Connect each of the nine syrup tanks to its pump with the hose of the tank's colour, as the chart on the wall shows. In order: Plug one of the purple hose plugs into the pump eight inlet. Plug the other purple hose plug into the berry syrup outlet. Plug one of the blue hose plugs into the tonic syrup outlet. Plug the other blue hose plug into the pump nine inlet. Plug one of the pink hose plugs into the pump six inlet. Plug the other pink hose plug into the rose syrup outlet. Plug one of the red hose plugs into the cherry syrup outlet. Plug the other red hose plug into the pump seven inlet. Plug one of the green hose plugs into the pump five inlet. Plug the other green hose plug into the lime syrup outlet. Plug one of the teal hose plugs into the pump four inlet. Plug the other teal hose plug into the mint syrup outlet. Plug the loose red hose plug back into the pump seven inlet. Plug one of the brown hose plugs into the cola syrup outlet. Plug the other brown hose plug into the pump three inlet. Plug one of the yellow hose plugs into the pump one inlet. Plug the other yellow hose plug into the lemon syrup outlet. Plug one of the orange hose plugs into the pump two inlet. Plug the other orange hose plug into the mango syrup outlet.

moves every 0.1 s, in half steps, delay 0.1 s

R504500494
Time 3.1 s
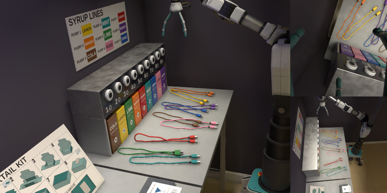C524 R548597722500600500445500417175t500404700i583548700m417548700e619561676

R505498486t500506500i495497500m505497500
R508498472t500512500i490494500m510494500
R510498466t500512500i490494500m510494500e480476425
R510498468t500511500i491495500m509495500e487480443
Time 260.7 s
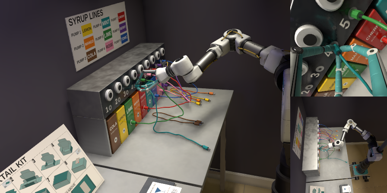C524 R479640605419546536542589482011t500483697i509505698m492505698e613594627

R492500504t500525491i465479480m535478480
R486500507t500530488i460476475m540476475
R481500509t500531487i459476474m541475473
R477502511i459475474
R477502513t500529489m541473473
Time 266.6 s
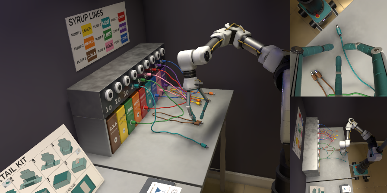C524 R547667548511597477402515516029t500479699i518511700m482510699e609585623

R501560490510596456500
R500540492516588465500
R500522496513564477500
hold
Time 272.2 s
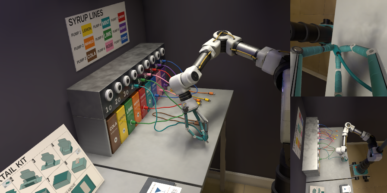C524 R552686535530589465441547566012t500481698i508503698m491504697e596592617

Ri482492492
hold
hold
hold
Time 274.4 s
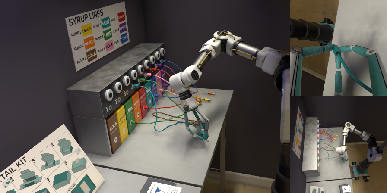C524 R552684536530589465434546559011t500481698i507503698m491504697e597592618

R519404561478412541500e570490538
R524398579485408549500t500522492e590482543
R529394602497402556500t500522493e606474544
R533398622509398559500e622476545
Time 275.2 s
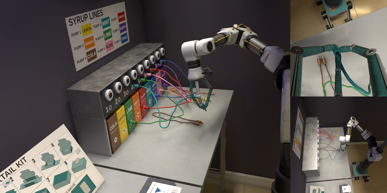C524 R557657566510598485406504466010t500482698i506503697m491504697e624588630

R519460663565372528500e601524522
R515474667571370520500e609536520
R505488669573370514500
R495502670576372510500
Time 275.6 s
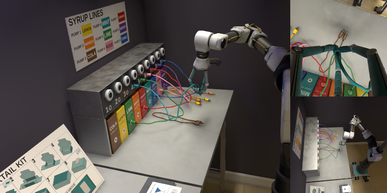C524 R559650590493599512440505421010t500482698i506503697m492504697e640590634

R479520667578376506500i473483485
R463538660578382506500
R442556647578388506500
R423572632578394508500
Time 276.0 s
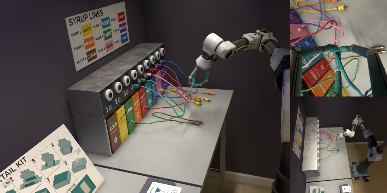C524 R554651622466586538506542409010t500481698i506503697m492503697e659601636

R402586611576404510500
R387596592575412514500
R374606565573424516500e484540503
R367612543571434518500e443536509
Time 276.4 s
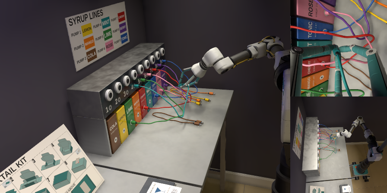C524 R538661641440567544542572445010t500481698i506503697m492503697e669611635

R367612517569444518500t500525491i471484485m530484485e413546509
R372606499563454519500e396558506
R387594484545470520500e400560503
R405578477525484523500
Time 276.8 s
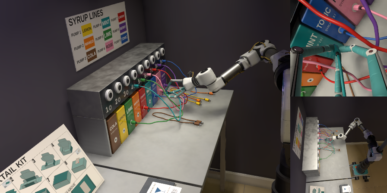C524 R517674648422544544544589489010t500482698i506503697m492504697e658617636

R429556476509492519500
R451536481501496512500
R473520486
hold
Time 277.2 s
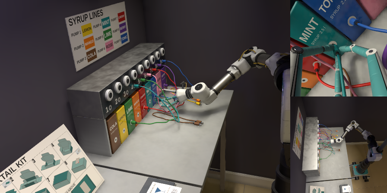C524 R504683646415532542535594501010t500482698i506503697m492503697e645624636

hold
hold
hold
hold
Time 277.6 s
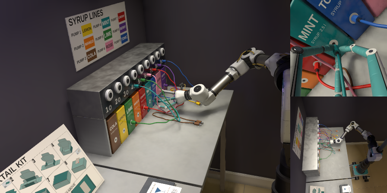C524 R502684645414531542534594501010t500482698i506503697m492503697e643625636

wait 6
R496506496500500500500
R492508498502500502500
R488510497502500504500
R486512499502500504500
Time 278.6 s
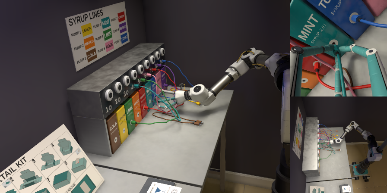C524 R501684645414531542534594501010t500482698i506503697m492503697e643625635

R486508499502500504500
R486506499
R488504499
R490504499
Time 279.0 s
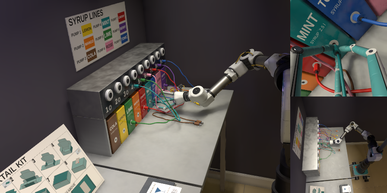C524 R499685646414528542532595502010t500482698i507503697m492503697e641627635

R488504499
R488504501
R486504501
R486504501
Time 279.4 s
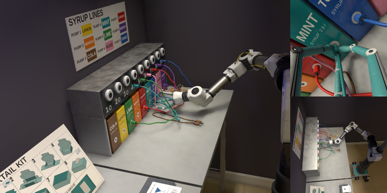C524 R498685646413528542532595502010t500482698i506503697m492503697e640627635

R488504501
hold
hold
hold
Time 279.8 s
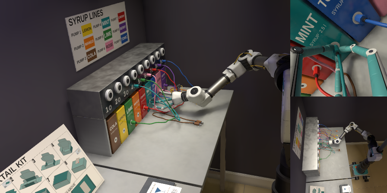C524 R497685647413528542531595502010t500482698i506503697m492504697e639628635

R490502501t500529488i465480480m535481480
R484502503t500533486i460478476m540478476
R480502505t500534486i459477475m541477475
R476502507t500533486i460476474
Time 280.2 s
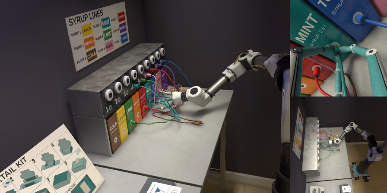C524 R496685647413528542531595502009t500483697i506504697m492505697e638628635

R473502509
R473502509
R475502509
hold
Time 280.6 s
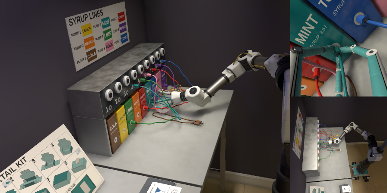C524 R495685648413528542531595502009t500484696i506505697m493506697e637628634

R490504501
R496504498
R502506494
R504506492
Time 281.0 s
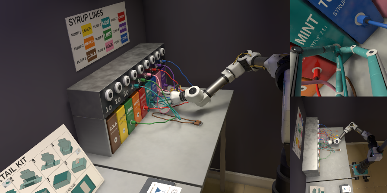C524 R494685648413527542531595502009t500484696i505506697m493506697e637628634

R504506492
hold
hold
hold
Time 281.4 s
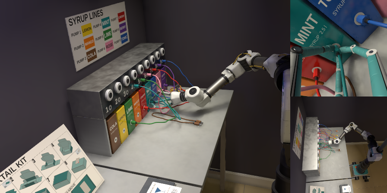C524 R495685648413527542531595503009t500484696i505505697m493506697e638628634

hold
hold
hold
R500504494
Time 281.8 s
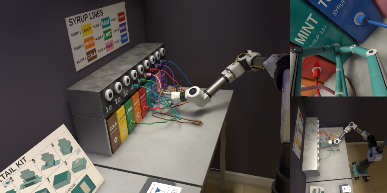C524 R495685648413527542531595503009t500483696i505505697m493505697e638628634

R496504496t500532487i461476475
Rt500523492i472482484m528482484
Rt500506500i496496497m505496497
Rt500494503i513506502m488505502
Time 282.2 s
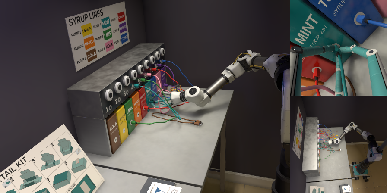C524 R495685648413527542531595503010t500483697i506505697m493505697e637628634

Rt500492503i516508502m485507502
Rt500493502i517509502m484508502
Rt500494502i507504501m489506501
Rt500494501i501500500
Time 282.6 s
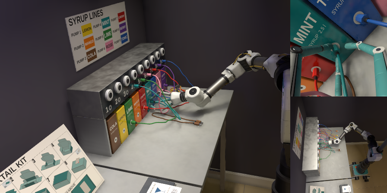C524 R495686648414528542531595502034t500478699i521512699m479511699e638628634

R498498496i498499500m497502500
R510494493t500494501m499501500
R527488489t500495502m501501500
R549480485m502500500
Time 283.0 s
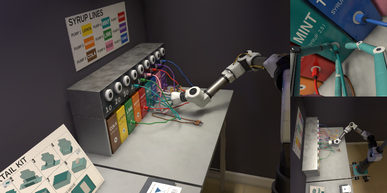C524 R495686647414528542532595502042t500473700i521513699m474514700e638628634

R567476482498500500500t500502500m503499500
R581468478492502504500t500503499e576478506
R591462479482506507500t500506499i498499500e590472505
R603452478456514508500t500505499i497498500m504497500
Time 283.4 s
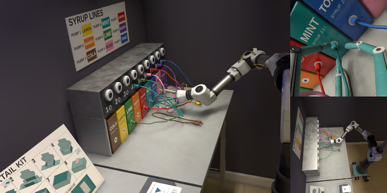C524 R505682645414528542531595500039t500474700i521513699m477514700e646626636

R611444476428524504500m504497500
R614430474406534499500m505497499
R612424472394540494500t500508498i491495497m511494496
R604420470392548492500t500501500i498499500m503498499
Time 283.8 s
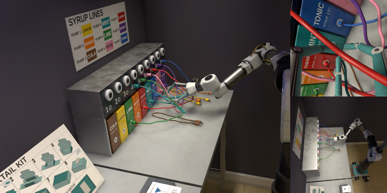C524 R522675643418542540527588462030t500479699i518511699m481511699e663620636

R596422467394554488500i502501501m499500501
R588418461393562482500
R585412453391572476500i505503501m498501501
R580408434391586470500
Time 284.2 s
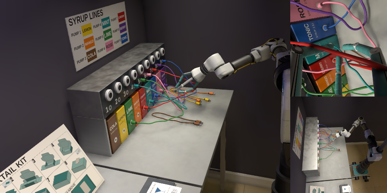C524 R535665640429563532515558420026t500480699i515508699m482510699e675613634

R577406416396598464500t500499500i508505501
R560412397404606461500i508503501
R534438384410612453500i508502501e379432513
R515476377423616448500
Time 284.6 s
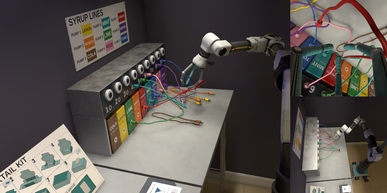C524 R548653627457589515468501405030t500479699i519512700m482510700e669607635

R503514380433622442500i499499500
R494554394447624437500i496499499
R487584411458624434500
R486602433470622432500e369500487
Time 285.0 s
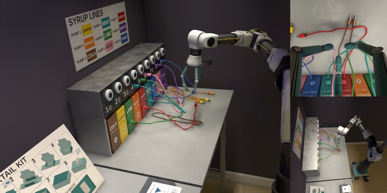C524 R551654611486599499422488439031t500479699i520511700m482510700e648598636

R485610451480620431500i499499500
R488604467491614435500
R491594479501608440500e411518481
R495572488511602451500e437510485
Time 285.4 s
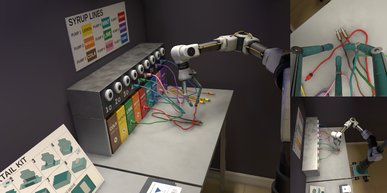C524 R551672600520596482403522505029t500479699i518510699m482510700e627599633

R496548492518596463500
R498526496519576475500
R500512496515548487500
R500504498508524494500
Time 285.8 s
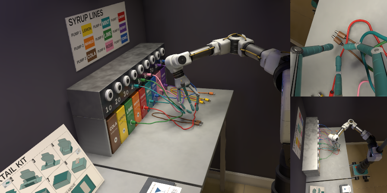C524 R551680599530593477422538551029t500479699i518510699m482510700e619600631

hold
hold
hold
R504496498500496502500
R514488501502476508500
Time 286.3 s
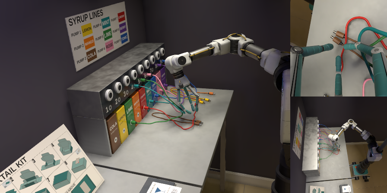C524 R550681599530593477427538557029t500479699i518510699m482510700e619600631

R526480505501452516500
R537476522503426520500
R542474542503408522500e555498515
R541478562505394520500e557500515
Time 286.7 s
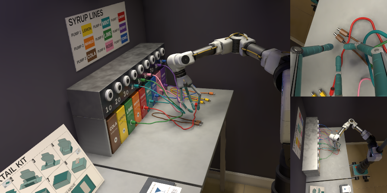C524 R553679601528595483415532541029t500479699i518510699m482510700e623600632

R538480578505384518500e563504515
R535486590507376514500e563508513
R531492598510372509500e561508511
R525498599514370501500
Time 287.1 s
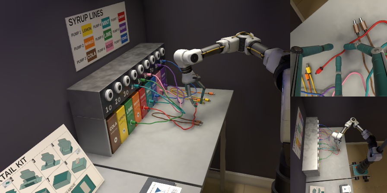C524 R558677613522598500403521487029t500479699i518510699m482510700e632600634

R519502597516372497500
R511508591517376491500
R504514582519384487500
R495520564519396483500e520514503
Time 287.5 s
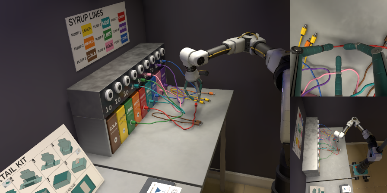C524 R561677628515597518427523436029t500479699i518510699m482510700e640602636

R488524545519410483500e506508502
R489518525515438487500e500506500
R491510512508464492500
hold
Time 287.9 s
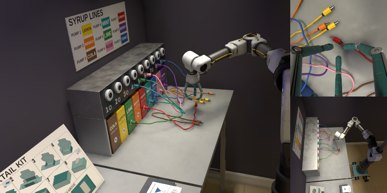C524 R559680639509594533472534410029t500479699i518510699m482510700e642603636

hold
hold
hold
R502496496
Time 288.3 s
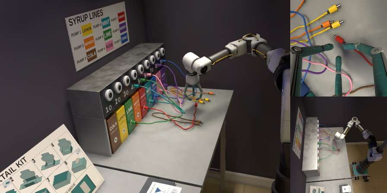C524 R558681641507593537482537409029t500479699i518510699m482510700e642604636

hold
R506506500
R512524505
R517542511
R523554513
R519552513
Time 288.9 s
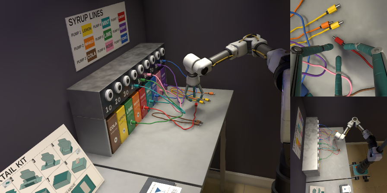C524 R560684642507593536482537409029t500479699i518510699m482510700e643605636

R514548507
R508540502
R504536498
R502526500
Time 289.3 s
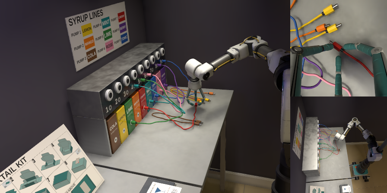C524 R562692644507593536482537409029t500479699i518510699m482510700e645608637

R504514504
R504508506t500501500
R503506512
R503508510504500498500t500499500i496498500m504498500
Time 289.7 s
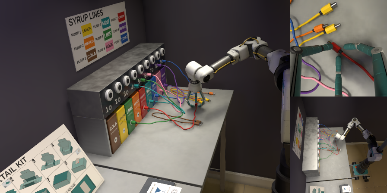C524 R562695644507593537482538409030t500477699i518510699m482510700e645609637

R504510506516500497500
R502510502520500497500i496498500m505498500
R502506498516500497500i496498500m504498500
Rt500499500m504498500
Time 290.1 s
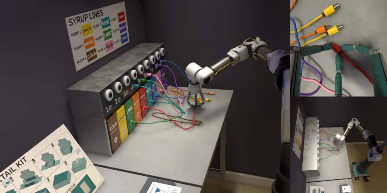C524 R562695646508590542483543411024t500477699i514507699m486507699e644610636

Ri497499501m504499501
R502498498i500501500m500501500
R504492498t500507498i493497497m507497497
R504480500t500514497i486493494m514493494
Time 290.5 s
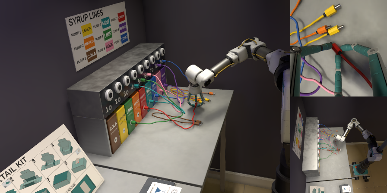C524 R562695646509589546483546413020t500475699i512505699m489505700e642610636

R502466498t500517495i481490491m520490491e508486500
R500454498t500514496i482489492m518490492e508482500
R500444496t500511496m517490492e508480500
R500448496t500510497e508486500
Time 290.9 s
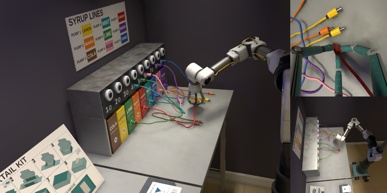C524 R563692647509589546483546413012t500482698i509505698m492504698e643609636

R502462496i483490493e506488500
hold
hold
hold
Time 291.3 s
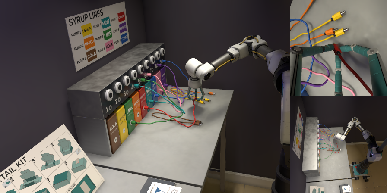C524 R563686647509589546483546413012t500481698i509504698m492504698e644606636

hold
hold
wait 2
R498496498
hold
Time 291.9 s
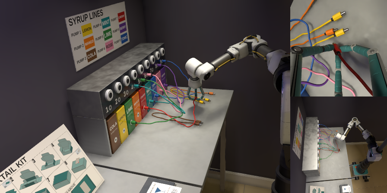C524 R563686647509589546483546413012t500481698i509504698m492504698e644606636

Ri483491493m518492493
R500496496
hold
hold
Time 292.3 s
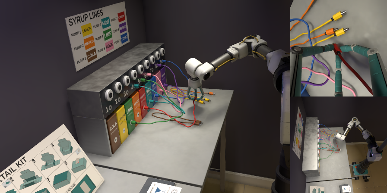C524 R562686647509589546483546413012t500481698i509504698m492504698e644606636

hold
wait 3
R504478498500494496500t500514496i479489490m521489490
R506458498500486494500t500520493i471484485m528485485
R510432499502468498500t500521492i470484484m529484484
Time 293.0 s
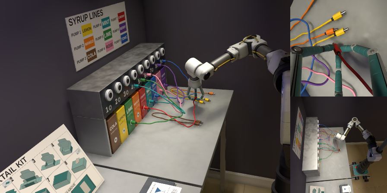C524 R562686646509589546483546413012t500481698i509504698m492504698e644606636

R512416497506452502500m529484484
R512398499512438507500t500520493
R506384500518430509500i471483484
R494370506524424509500
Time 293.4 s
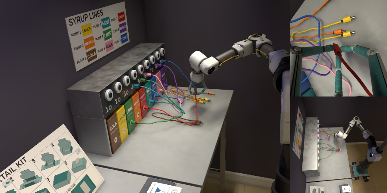C524 R563674647499587549502549413011t500482697i508505697m493504698e652605637

R477362511528422510500
R455364518534422508500
R433374524538422508500
R408396531544422508500
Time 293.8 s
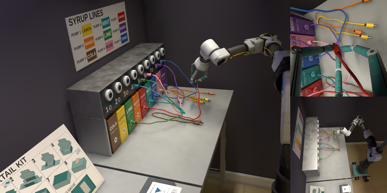C524 R560656649477581553529558424011t500482697i508505697m493504698e665606636

R390418536547424511500e514502497
R376444539551428511500
R367468543555432511500
R367492545557438511500
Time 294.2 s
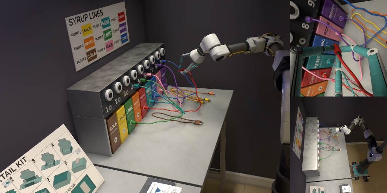C524 R542639655448565555552575460011t500482697i508505697m493504698e667606635

R375510545557442511500
R394520540557448511500
R416524533553454511500
R441522523540466508500m530484483e492516504
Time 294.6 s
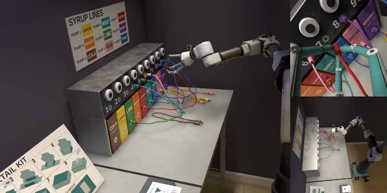C524 R520637662428546552554584501011t500482697i508505697m493504698e663608636

R459518514e490506501
hold
R488502501
hold
